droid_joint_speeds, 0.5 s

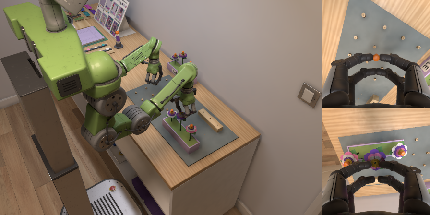R joints -6 -17 82 50 120 149 43, 495 -146 188, 2 3 -100, 12 99 3, 13, tips 19 -16 130, 18 13 131, -18 10 129, -18 -10 129. L joints 2 4 52 50 131 134 -28, 557 214 111, 0 0 -100, 91 40 0, 10, tips 19 12 130, 18 -13 131, -18 -6 130, -18 6 130. Torso joints 780. Base. Camera -178 -898 1180, 42 59 -69, 82 -57 0

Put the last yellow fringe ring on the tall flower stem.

[0.00, 0.00, -0.02, 0.02, 0.01, -0.01, 0.01, 0.89, 0.000, -0.005, 0.001, 0.000, 0.008, 0.003, 0.000, 0.002, 0.000, 0.000, -0.002, 0.000, 0.00, 0.00, 0.00, 0.00, 0.00, 0.00, 0.00, 1.00, 0.000, 0.000, 0.000, 0.000, 0.000, 0.000, 0.000, 0.000, 0.000, 0.000, 0.000, 0.000, 0.000, 0.000, 0.000, 0.000]
